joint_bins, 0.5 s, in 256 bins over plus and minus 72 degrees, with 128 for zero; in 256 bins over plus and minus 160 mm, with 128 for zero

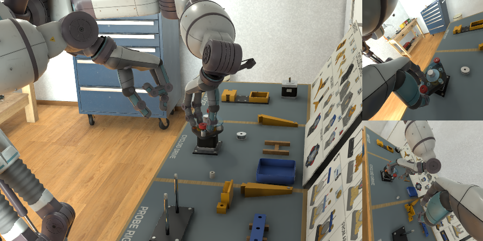R joints 85 85 -48 130 77 -52 3, 617 -333 254, 32 -7 -95, 73 65 20, 10, tips 21 36 153, 24 79 155, 9 55 93. L joints 122 5 -105 74 115 -112 -154, 680 -65 109, 0 1 -100, 74 -67 -1, 42, tips 21 -26 153, 34 -89 154, 9 -89 155. Torso joints 442. Base. Camera 950 -1467 691, -21 90 -37, 98 22 -4

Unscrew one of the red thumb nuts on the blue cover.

128 128 128 128 128 128 128 23 128 128 128 128 128 128 128 128 128 128 129 129 128 129 128 130 45 128 119 128 128 137 128 128 137 128 128 128 128 128
